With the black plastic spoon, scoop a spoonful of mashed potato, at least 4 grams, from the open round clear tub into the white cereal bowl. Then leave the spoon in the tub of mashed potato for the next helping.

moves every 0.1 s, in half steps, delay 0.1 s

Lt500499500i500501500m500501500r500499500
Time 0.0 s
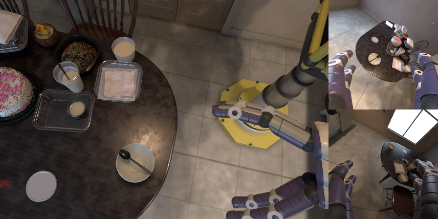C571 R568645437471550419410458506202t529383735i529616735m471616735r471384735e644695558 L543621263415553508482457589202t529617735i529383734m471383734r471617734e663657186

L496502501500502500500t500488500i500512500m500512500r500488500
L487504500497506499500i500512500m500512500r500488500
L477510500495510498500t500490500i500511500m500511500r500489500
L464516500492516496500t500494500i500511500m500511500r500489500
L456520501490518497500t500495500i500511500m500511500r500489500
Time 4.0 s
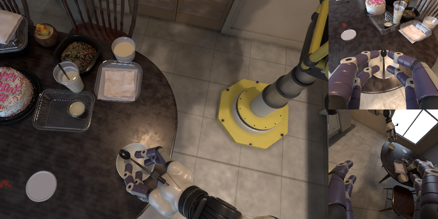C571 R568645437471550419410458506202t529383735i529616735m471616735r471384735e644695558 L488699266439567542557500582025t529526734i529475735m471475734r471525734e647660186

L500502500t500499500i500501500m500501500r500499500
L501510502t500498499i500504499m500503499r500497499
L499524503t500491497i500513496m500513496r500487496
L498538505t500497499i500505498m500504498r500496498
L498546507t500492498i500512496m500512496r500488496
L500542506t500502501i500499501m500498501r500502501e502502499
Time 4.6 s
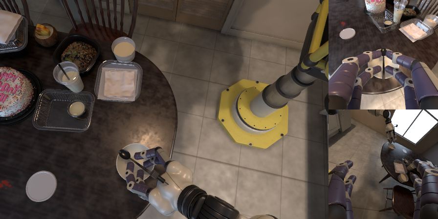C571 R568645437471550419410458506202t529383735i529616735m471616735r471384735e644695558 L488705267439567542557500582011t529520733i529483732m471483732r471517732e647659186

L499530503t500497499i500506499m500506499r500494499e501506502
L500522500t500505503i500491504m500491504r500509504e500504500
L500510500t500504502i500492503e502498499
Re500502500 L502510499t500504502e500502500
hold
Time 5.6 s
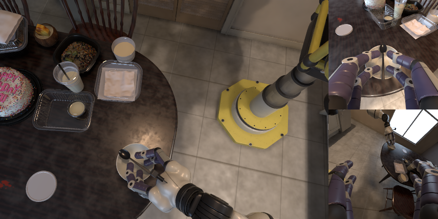C571 R569645437471550419410457506202t529383735i529616735m471616735r471384735e643696558 L487711267439567542557500582012t529519735i529481735m471481735r471519735e647660186

Lt500495500i500506500m500506500r500495500
Lt500495500i500505500m500505500r500495500
Lt500495500i500506500m500501500r500494500
Lt500495500i500505500r500500499
Lt500497499i500505498m500507497r500493497
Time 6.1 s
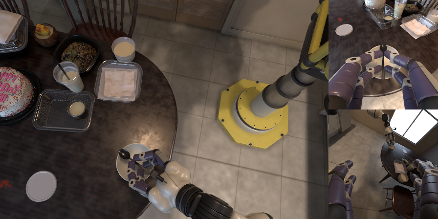C571 R568645437471550419410457506202t529383735i529616735m471616735r471384735e643696558 L487711267439567542557500582000t529512735i529488735m471483736r471515736e647660186

Lt500490494i500516491m500521491r500481491
Lt500480489i500530483m500534483r500467484
Lt500474485i500538477m500543476r500458476
Lm500542477r500458477
Lr500459477
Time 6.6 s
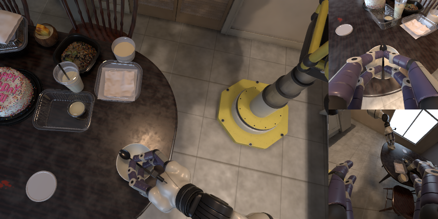C571 R568645437471550419410457506202t529383735i529616735m471616735r471384735e643696558 L487711267439567542557500582000t529510733i529491733m471486734r471514734e647660186

Lt500475487i500537479
L500498500
L500490500
L500480500
L500468500
L498458501
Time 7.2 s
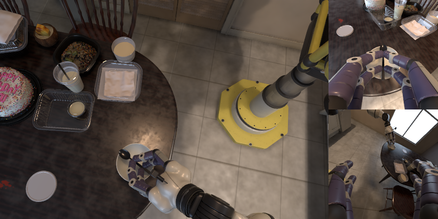C571 R568645437471550419410457506202t529383735i529616735m471616735r471384735e643696558 L487708267439567542557500582000t529510733i529491733m471486734r471514734e647659186

L498462501
L500474500
L500488500
hold
hold
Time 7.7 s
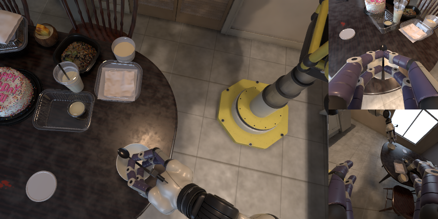C571 R568645437471550419410458506202t529383735i529616735m471616735r471384735e643696558 L487702267439567542557500582000t529510733i529491733m471486734r471514734e646659186

hold
L499490504
L498482513
L496472536497500497500e470500505
L493468562496500495500
L489466591495500493500
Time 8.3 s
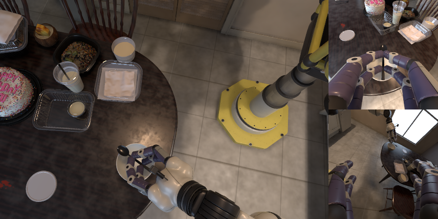C571 R568645437471550419410457506202t529383735i529616735m471616735r471384735e644695558 L487697272439568542557500582000t529510733i529491733m471486734r471514734e641658187

L489472610495500491500
L487472622492500490500
L487474622492500490500
L489476621495500491500
L487480624495502491500
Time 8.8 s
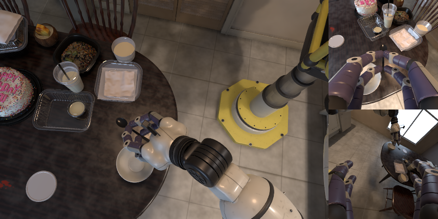C571 R568645437471550419410458506202t529383735i529616735m471616735r471384735e643695558 L484690301445575537556500583000t529510733i529491733m471486734r471514734e613654194

L487484622495502491500
L487488622495502491500
L488492619495500493500
L489496621495500493500e392482578
L489502621494500494500e396480582
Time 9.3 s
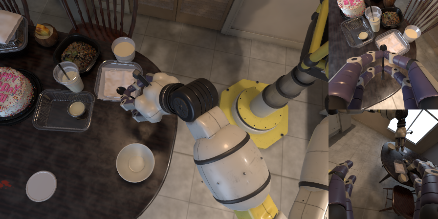C571 R568645437471550419410458506202t529383735i529616735m471616735r471384735e643695558 L481687333451581533556500583000t529510733i529491733m471486734r471514734e581651212

L489502623494502494500e399480590
L489512621495502491500e402484599
L486512620495500491500e411480600
L490516619495500493500
L491518616495500493500
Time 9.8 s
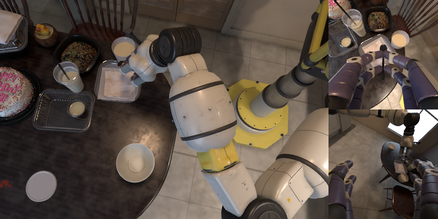C571 R569645437471550419410458506202t529383735i529616735m471616735r471384735e643695558 L479689365459587528556500583000t529510733i529491733m471486734r471514734e556646239

L490520614496500495500
L490520606496502495500
L493518581497502497500
L495512551499500498500
L498506524
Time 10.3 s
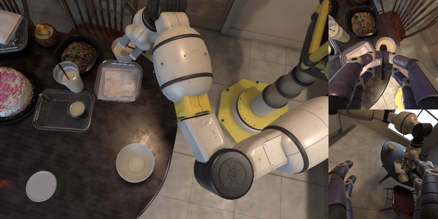C571 R568645437471550419410458506202t529383735i529616735m471616735r471384735e643695558 L477694391465591524557500582000t529510733i529491733m471486734r471514734e542644263

hold
hold
hold
hold
L496502499496500495500
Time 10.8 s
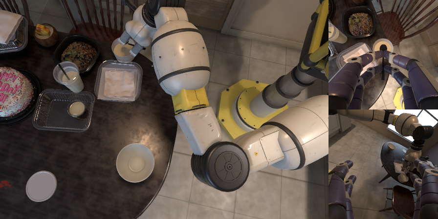C571 R568645437471550419410458506202t529383735i529616735m471616735r471384735e643695558 L477695393464590525556500583000t529510733i529491733m471486734r471514734e542645263

L492504503492500490500
L488510509486500479500
L485514512480500473500
L481516513476500468500e471472602
L480518516476500468500e471476615
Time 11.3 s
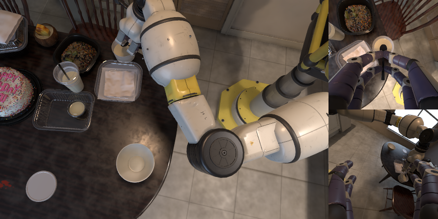C571 R568645437471550419410458506202t529383735i529616735m471616735r471384735e643695558 L474697394480597515557499582000t529510733i529491733m471486734r471514734e537641279

L481518513476498468500
L481522513477498472500
L483526512480498480500
L487528511485500488500
L489530510490500497500
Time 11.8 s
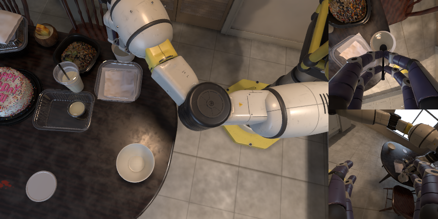C571 R568645437471550419410458506202t529383735i529616735m471616735r471384735e643695558 L471703396507600497556498583000t529510733i529491733m471486734r471514734e533640306

L490534508497500503500
L490530508504500511500
L489522506511500517500
L491514503515500524500
L494508502518500525500
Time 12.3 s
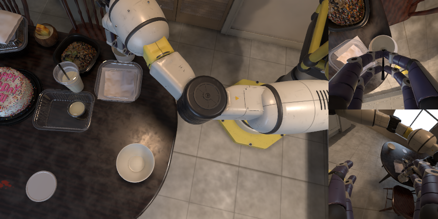C571 R568645437471550419410457507202t529383735i529616735m471616735r471384735e643696558 L468711399498600500556501583000t529510733i529491733m471486734r471514734e533644301

L501502497520500527500
L508498493520500525500
L515496488520500525500
L519496487522500524500
L519496487522502524500
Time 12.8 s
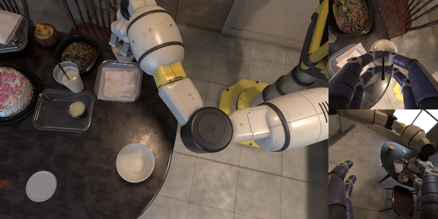C571 R568645437470550419410457507202t529383735i529616735m471616735r471384735e644696558 L468711398476596513556502583000t529510733i529491733m471486734r471514734e537647278

L519494487521502522500
L519492487519502523500
L519490487519500523500
L519488487520500525500e534510424
Re500498500 L519482487519502523500e535512428
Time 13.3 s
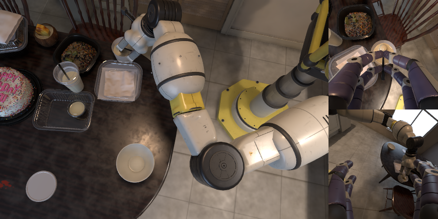C571 R568645437470550419410457507202t529383735i529616735m471616735r471384735e644696558 L472708396453583530555501583000t529510733i529491733m471486734r471514734e544651257

L519478487518502521500e534516436
L517480488516502522500e533516443
L514486491512502517500
L510490492508502510500
hold
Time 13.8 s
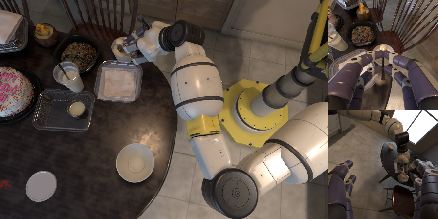C571 R569645437470550419410457507202t529383735i529616735m471616735r471384735e644695558 L476702393440570540556501583000t529510733i529491733m471486734r471514734e551655245

L500500500503500501500
hold
L500500500
hold
hold
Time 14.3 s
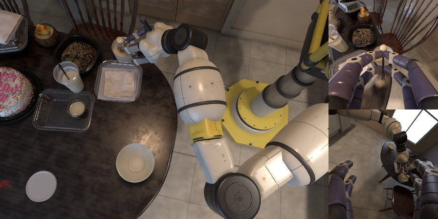C571 R568645437471550419410457506202t529383735i529616735m471616735r471384735e644695558 L476702393439568541556500583000t529510733i529491733m471486734r471514734e552655244

hold
hold
hold
hold
hold
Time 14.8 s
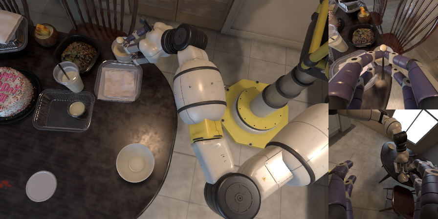C571 R568645437471550419410457506202t529383735i529616735m471616735r471384735e644695558 L476702393439568541556500583000t529510733i529491733m471486734r471514734e552655244

hold
hold
hold
L503496486
L507490468499498498500
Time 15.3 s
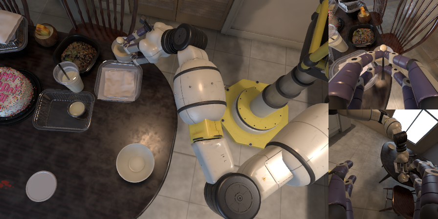C571 R568645437471550419410458506202t529383735i529616735m471616735r471384735e644695558 L476702393440568541556500583000t529510733i529491733m471486734r471514734e552655243

L512482440499494496500
L514476421499492496500
L516472405497492497500
L518474398496492495500
L518474398496490495500
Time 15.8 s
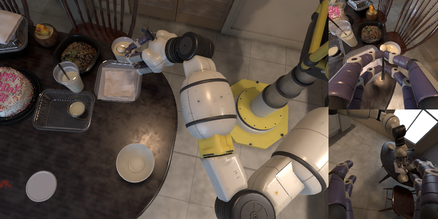C571 R568645437470550419410457507202t529383735i529616735m471616735r471384735e644696558 L480697374439570537551500586000t529510733i529491733m471486734r471514734e564653228

L516476398496490495500
L519482400496490495500
L518484398497490492500
L518486398497490492500
L518488398496488495500
